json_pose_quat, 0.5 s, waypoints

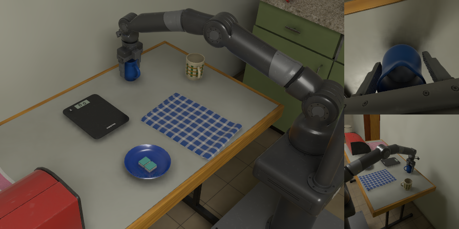R 829 160 44, 2 0 -100, 7 -100 0, 83. Camera -289 1134 1077, 50 -57 -66, -72 -69 5
{"arm": {"position": [0.829, 0.160, 0.044], "rotation": [0.001, -0.999, -0.033, -0.011], "gripper": 0.083}}

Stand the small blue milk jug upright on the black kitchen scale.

{"arm": {"gripper": 0.069}}
